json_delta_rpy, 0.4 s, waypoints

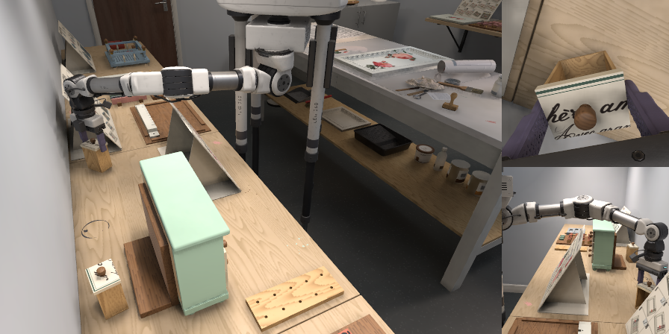R 497 -600 100, 0 0 -100, 22 98 0, 74. Base. Camera 1406 208 718, -81 -20 -55, -24 97 0

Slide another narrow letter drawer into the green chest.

{"arm": {"position": {"x": 2.0, "y": 5.1, "z": 48.4}, "rotation": {"roll": -0.6, "pitch": 0.4, "yaw": 0.5}, "grip": 0.58}}
